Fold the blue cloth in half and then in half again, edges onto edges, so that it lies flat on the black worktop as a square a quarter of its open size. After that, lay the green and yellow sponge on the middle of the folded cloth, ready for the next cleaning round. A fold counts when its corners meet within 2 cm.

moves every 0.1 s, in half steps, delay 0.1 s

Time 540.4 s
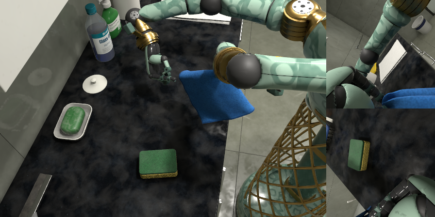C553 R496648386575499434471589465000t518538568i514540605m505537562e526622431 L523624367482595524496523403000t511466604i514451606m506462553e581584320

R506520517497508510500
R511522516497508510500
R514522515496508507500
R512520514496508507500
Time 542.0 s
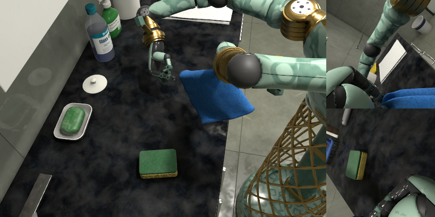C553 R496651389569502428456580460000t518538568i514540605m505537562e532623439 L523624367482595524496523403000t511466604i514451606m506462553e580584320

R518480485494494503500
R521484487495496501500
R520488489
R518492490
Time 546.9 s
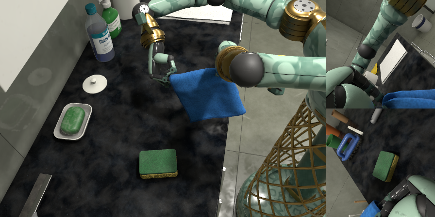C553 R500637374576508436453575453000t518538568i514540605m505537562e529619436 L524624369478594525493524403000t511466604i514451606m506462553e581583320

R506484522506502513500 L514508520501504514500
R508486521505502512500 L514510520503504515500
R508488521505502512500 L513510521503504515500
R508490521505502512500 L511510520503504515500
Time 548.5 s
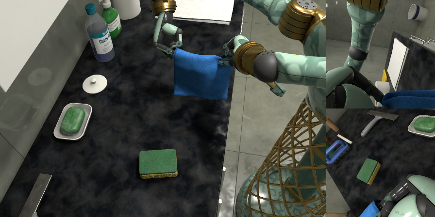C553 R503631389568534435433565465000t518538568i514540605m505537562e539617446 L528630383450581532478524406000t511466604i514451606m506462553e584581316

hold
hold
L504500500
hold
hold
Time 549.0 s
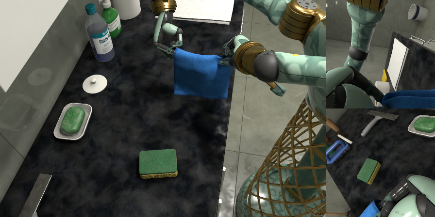C553 R503630389568534435433565465000t518538568i514540605m505537562e539617446 L528630383450581532478524406000t511466604i514451606m506462553e584581316

hold
hold
hold
R504500500495500504500
R503500499489498507500
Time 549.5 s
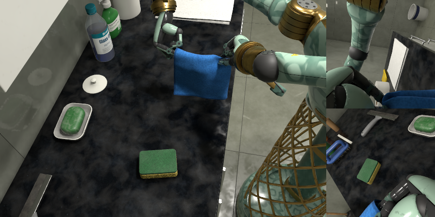C553 R503630389568534435433565464000t518538568i514540605m505537562e539617446 L528630383450581532478524406000t511466604i514451606m506462553e584581316

R503500499481496509500
R504500500474494513500
R505502499470494515500
R505502499468494516500
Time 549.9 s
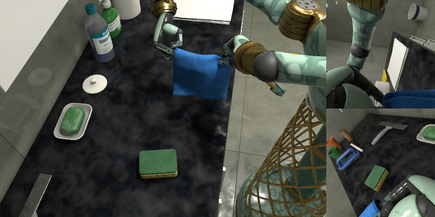C553 R503631389567529432430553452000t518538568i514540605m505537562e541618448 L528630383450581532478524406000t511466604i514451606m506462553e584581316

R504502498468492516500
R503502499469492517500
R503502499469494517500
R504500498468494516500
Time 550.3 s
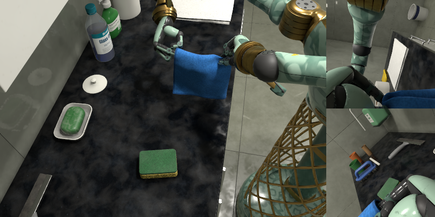C553 R502631389568520430427531438000t518538568i514540605m505537562e543619450 L528630383450581532478524406000t511466604i514451606m506462553e584581316

R504500498468494516500
R504500498468494519500
R504502498468494519500
R504502498468494516500
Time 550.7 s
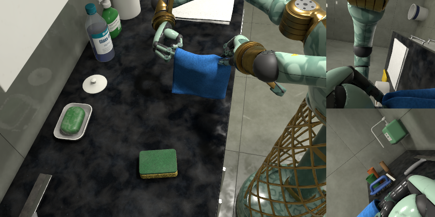C553 R502631389569512429428506431000t518538568i514540605m505537562e542620449 L528630383450581532478524406000t511466604i514451606m506462553e584581316

R503502499471496513500
R503500499476496514500
R505498499482498510500
R506500497490498506500
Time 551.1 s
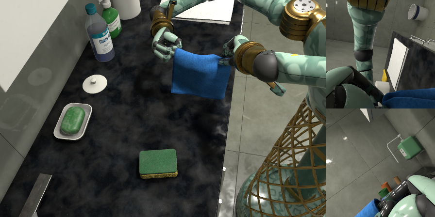C553 R502631389571504430431484429000t518538568i514540605m505537562e539621446 L528630383450581532478524406000t511466604i514451606m506462553e584581316

hold
R505498499499500502500
hold
R504498500500500500500
hold
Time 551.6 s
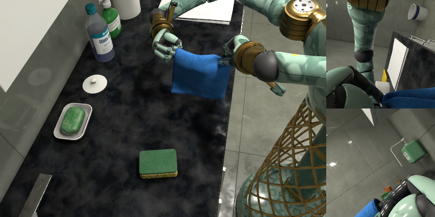C553 R502631389571503430432480430000t518538568i514540605m505537562e538621446 L528630383450581532478524406000t511466604i514451606m506462553e584581316

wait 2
R510504518503502499500 L509504517505500499500
R517508538505504499500 L515508534511500497500
R521510552508506498500 L520512549516502496500
R522510557510508499500 L521514554519502495500
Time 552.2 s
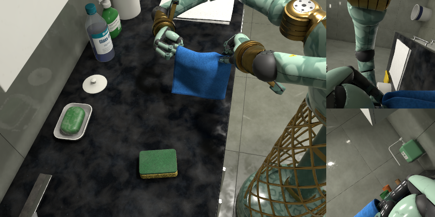C553 R503632393570504429430482430000t518538568i514540605m505537562e540621448 L529631387451580535478528407000t511466604i514451606m506462553e582583317

R524512558510508499500 L520514556521502496500
R523512555510508499500 L520514553521502496500
R520510549511506497500 L517514547518500497500
R516510540514506496500 L515512537515500497500
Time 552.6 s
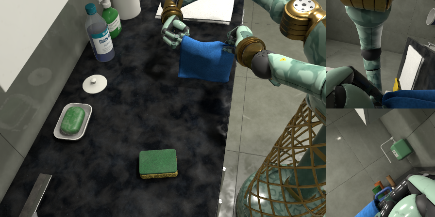C553 R507635405565508425426488434000t518538568i514540605m505537562e548620453 L532634400455575548478542412000t511466604i514451606m506462553e576592317

R509516517514506496500 L510518515
R502520492512504495500 L502524492
R498526471510504494500 L497528473497500501500
R496528459510502494500 L495530460495500501500
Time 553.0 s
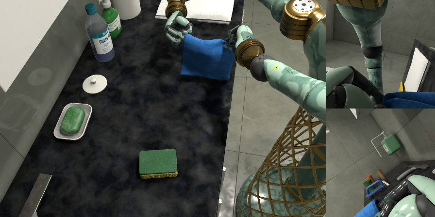C553 R508639410562514423423497437000t518538568i514540605m505537562e551620454 L533638404456573553478548415000t511466604i514450606m506462553e573599316

R493526452510500494500 L493526452492500502500
R490522446509500496500 L491524448489500503500
R489518443511500497500 L490520446489500503500
R489516440511500497500 L489518443489500503500
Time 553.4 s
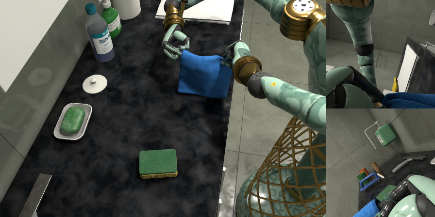C553 R506645400563516424422504437000t518538568i514540605m505537562e548620453 L531644394455575548478543413000t511466604i514450606m506462553e573600312

R489516440512500495500 L489518443489500503500
R489518443512500495500 L489520443489500503500
R490520446515502495500 L490522446489500503500
R490522446520502493500 L491524448489500503500
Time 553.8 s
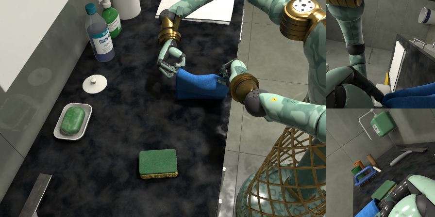C553 R503649387564521426423513437000t518538568i514540605m505537562e542621449 L528648382453577543477536410000t511466604i514450606m506462553e576597307

R491524448525504494500 L492526451489500503500
R492528451526506495500 L492530454490500501500
R492528454527506493500 L492530454492500502500e496506502
R494528455530506492500 L493530457492500502500e497504505
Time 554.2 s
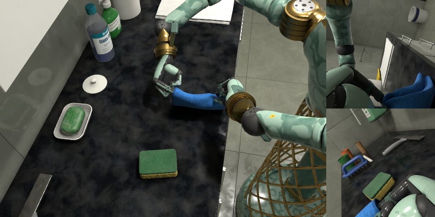C553 R500655376563530429423527442000t518538568i514540605m505537562e537621445 L525654371452580537476529407000t511466604i514451606m506462553e576597305

R495528458532508493500 L494530462492498502500e494508506
R493528461534512494500 L495532465492498502500
R493528464535512495500 L496532467494500503500
R496526467537512496500 L497530470495500501500
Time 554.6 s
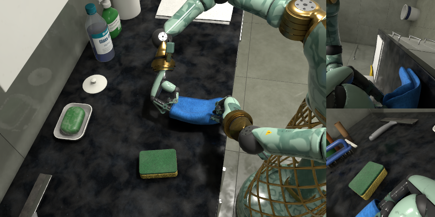C553 R497662367562543434422543455000t518538568i514540605m505537562e532620439 L523661362451581532476523406000t511466604i514451606m506462553e576599304

R498528471534514497500 L497530473495500501500
R500528477534514497500e478490466 L499530481495500501500
R501526482532514498500 L500530484
R502524485529512498500 L501526487497500501500
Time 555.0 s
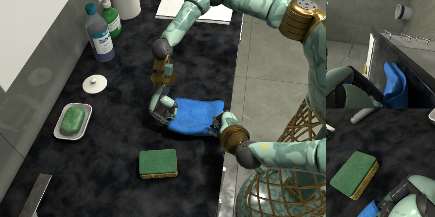C553 R496669361557558442420555476000t518538568i514540605m505537562e527617432 L521668356450581529475519405000t511466604i514451606m506462553e575603303

R502516489522508501500 L502520489
R501510494515506502500 L504512493
R502504497507504500500 L504506498
hold
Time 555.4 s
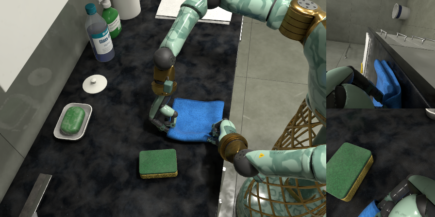C553 R495673359553567448419558491000t518538568i514540605m505537562e524614427 L521672354450582528475518405000t511466604i514451606m506462553e574606303

R504500500
hold
hold
R499496502
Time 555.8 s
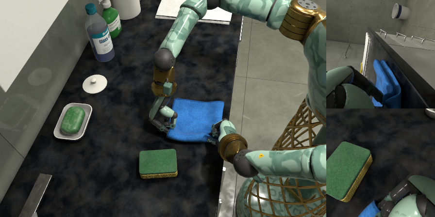C553 R495674359553567449419558492000t518538568i514540605m505537562e524614426 L520673354450582528475518405000t511466604i514451606m506462553e574606303

R494492506
R490492508
R490492508
R490492508
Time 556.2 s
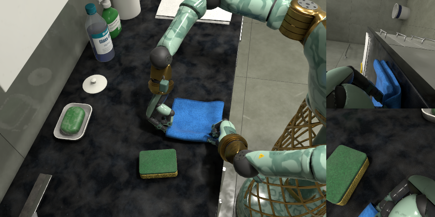C553 R493672360553567449419558492000t518538568i514540605m505537562e524614426 L520673354450582528475518405000t511466604i514451606m506462553e574606303

R490490508
R487484511
R484478511
R481472512501498503500
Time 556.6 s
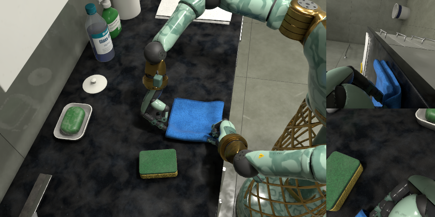C553 R489670362554567448419558492000t518538568i514540605m505537562e524614426 L520673354450582528475518405000t511466604i514451606m506462553e574606303

R479470513501494503500
R484476511502484508500
R495484509502476513500
R499490509503472515500
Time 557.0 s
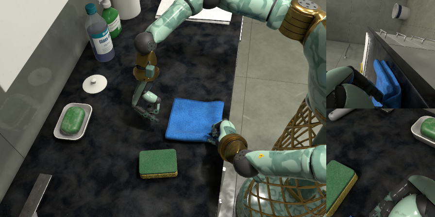C553 R484665365555570454418555485000t518538568i514540605m505537562e523613425 L520673354450582528475518405000t511466604i514451606m506462553e574606303

R502492508504470516500
R502494508503468518500
R502494508503466518500
R502494508504468516500
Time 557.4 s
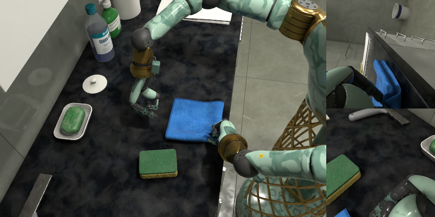C553 R483663367554577468417545467000t518538568i514540605m505537562e523612424 L520673354450582528475518405000t511466604i514451606m506462553e574606303

R503494506504468516500
R503494506502468517500
R504492509502468517500
R504492509504468516500
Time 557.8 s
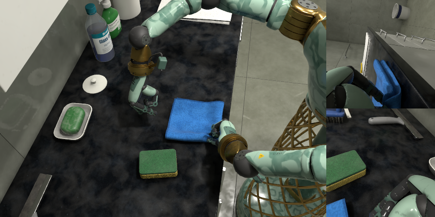C553 R483663369550585483422535448000t518538568i514540605m505537562e523612423 L520673354450582528475518405000t511466604i514451606m506462553e574606303

R505494507504468516500
R505494507504468516500
R504494509504468516500
R504494509502468517500e496508495
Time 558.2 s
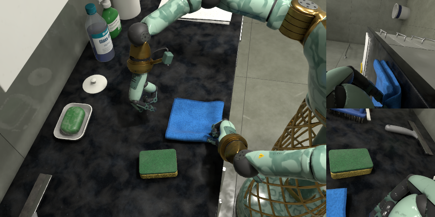C553 R482661372542591497433528431000t518538568i514540605m505537562e523611423 L520673354450582528475518405000t511466604i514451606m506462553e574606303

R505494507502468517500e496508495
R505494507504468516500e497506494
R504494509504468516500e499502495
R504494509502468517500
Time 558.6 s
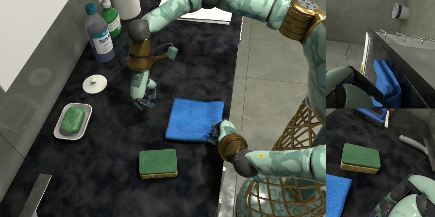C553 R482660374530595507449522417000t518538568i514540605m505537562e523612424 L520673354450582528475518405000t511466604i514451606m506462553e574606303

R506494510502468517500
R507496511501470519500
R507500511497470521500
R506502513492472521500
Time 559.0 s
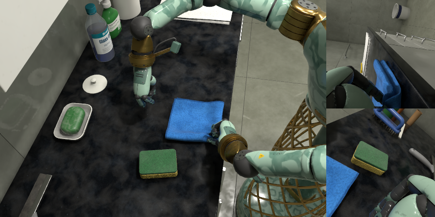C553 R481660377514598513467517407000t518538568i514540605m505537562e524612426 L520673354450582528475518405000t511466604i514451606m506462553e574606303

R508502514490474522500
R508504514487474522500
R507504516485474521500
R507504516486474520500
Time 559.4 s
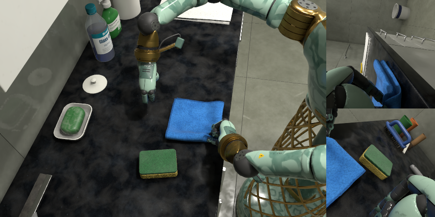C553 R481661380495600505485504401000t518538568i514540605m505537562e528614433 L520673354450582528475518405000t511466604i514451606m506462553e574606303

R508506514488474521500
R508506514487474522500
R507506516487474522500
R507506516485476521500
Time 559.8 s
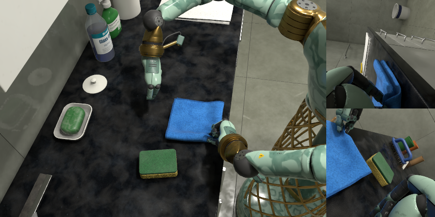C553 R481662383479598492505493400000t518538568i514540605m505537562e532617439 L520673354450582528475518405000t511466604i514451606m506462553e574606303

R507506516485474521500
R505506515487474522500
R505506515487474522500
R505506515487474522500
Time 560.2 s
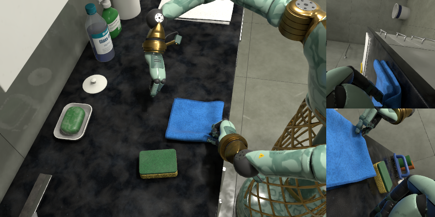C553 R481663386467591477525485404000t518538568i514540605m505537562e535619443 L520673354450582528475518405000t511466604i514451606m506462553e574606303

R505506515487474522500
R507506516487474522500
R505506515487474522500
R505506515487476522500
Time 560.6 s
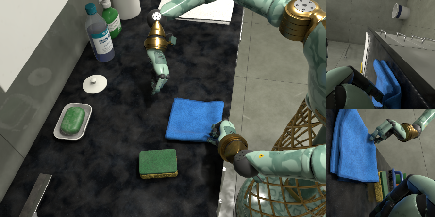C553 R482665389459582460546481413000t518538568i514540605m505537562e536620444 L520673354450582528475518405000t511466604i514451606m506462553e574606303

R505506512488478521500
R504504509491482516500
R505502507494486510500
R504502505496490507500
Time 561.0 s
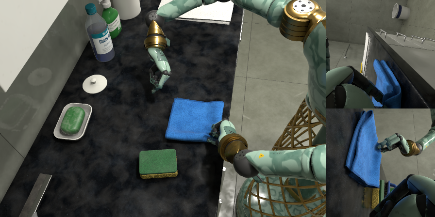C553 R481666391456572447561481423000t518538568i514540605m505537562e536621443 L520673354450582528475518405000t511466604i514451606m506462553e574606303

R506500501497494505500
hold
R504500500
hold
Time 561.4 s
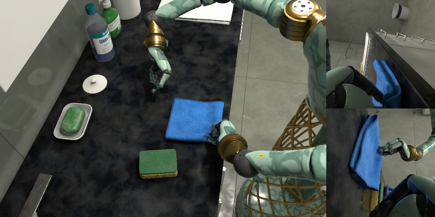C553 R482666392456570444564481426000t518538568i514540605m505537562e535622443 L520673354450582528475518405000t511466604i514451606m506462553e574606303

hold
hold
Le499510497
Le503516488
Le501522487
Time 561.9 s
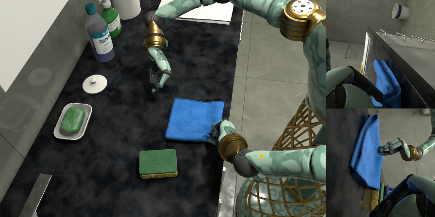C553 R481666392456570444564481426000t518538568i514540605m505537562e535622443 L520673354450582528475518405000t511466604i514451606m506462553e574607302

R505496499 L505494499e501514491
R505492496501498498500 L505478503499498497500e500496500
R506490494504494498500 L506462506500498496500e501480505
R506488494505492496500 L505454507501498494500e502472513
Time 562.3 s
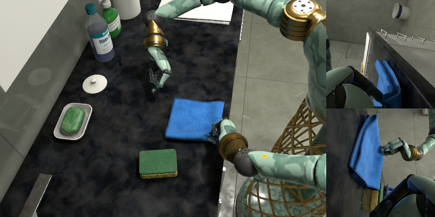C553 R481666391456571444565481426000t518538568i514540605m505537562e535621442 L521671354450582528476518405000t511466604i514451606m506462553e576608299

R507484492506492494500 L505450507501498494500e503468515
R506482490506492494500 L505448507501498494500
R506484490506492494500 L507448509502498492500
R507484492506492494500 L506450510502498492500
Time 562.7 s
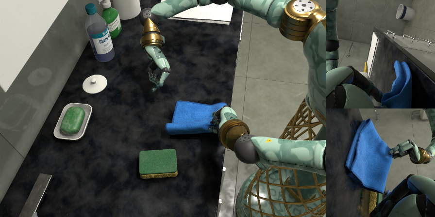C553 R482663390463574445568482429000t518538568i514540605m505537562e532621440 L521660356454584528479520404000t511466604i514451606m506462553e577600301

R507484492505492496500 L506452513501498491500
R506484490505492496500 L507452516501496491500
R506484490504492493500 L507452516502496489500
R507484492504492493500 L507452516502496489500
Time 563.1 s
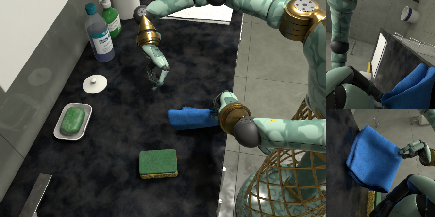C553 R482660388469578445572481433000t518538568i514540605m505537562e530620437 L522649359459587527482522404000t511466604i514451606m506462553e579592305

R507484492506492494500 L507452516501496491500e502484524
R508484491505492496500 L509454517499496490500e499488525
R508484491505492496500 L508454514500496488500
R508484491506492494500 L507454516501496487500
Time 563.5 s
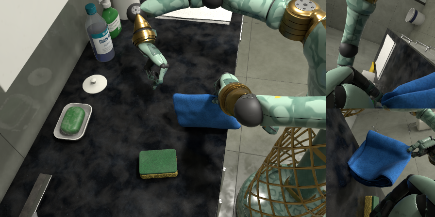C553 R483657387476581447575480437000t518538568i514540605m505537562e527618433 L522639362466590526487523403000t511466604i514451606m506462553e581587310

R508484491506492494500 L506456513499496486500
R508486491505494496500 L506460513499496486500
R508488491503494495500 L506462510499496486500
R509490493502494497500 L506464510501496487500
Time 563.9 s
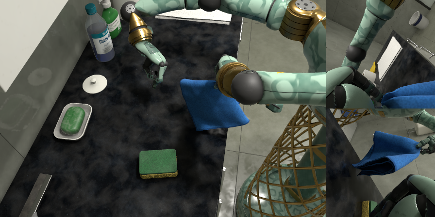C553 R483654385482584449578480440000t518538568i514540605m505537562e524617428 L523630365475594524492523403000t511466604i514451606m506462553e581584317

R507492495501496498500 L507472509500498488500
L507486504
hold
hold
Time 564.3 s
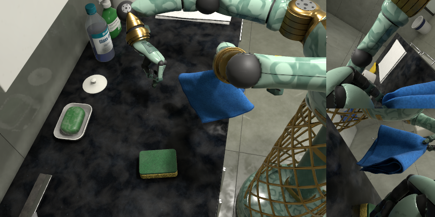C553 R483652384486585449579479442000t518538568i514540605m505537562e523616424 L523624367483596523496523403000t511466604i514451606m506462553e581584321

hold
hold
hold
hold
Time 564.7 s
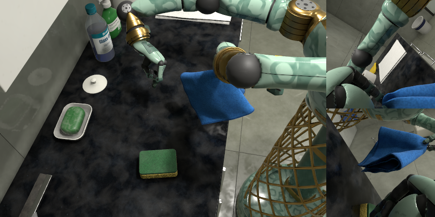C553 R483652384486585449579479442000t518538568i514540605m505537562e523616424 L523624367482596524496523403000t511466604i514451606m506462553e581584321

hold
hold
hold
hold
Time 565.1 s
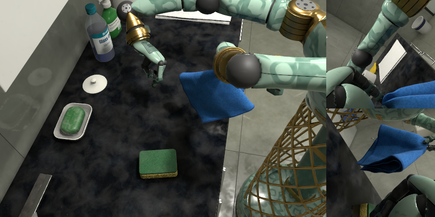C553 R483652384486585449579479442000t518538568i514540605m505537562e523616424 L523624367482596524496523403000t511466604i514451606m506462553e581584321

hold
hold
R511498497
hold
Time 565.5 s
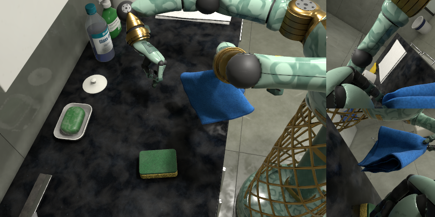C553 R483652384486585449579479442000t518538568i514540605m505537562e523616424 L523624367482596524496523403000t511466604i514451606m506462553e581584321

R510500499
hold
hold
hold
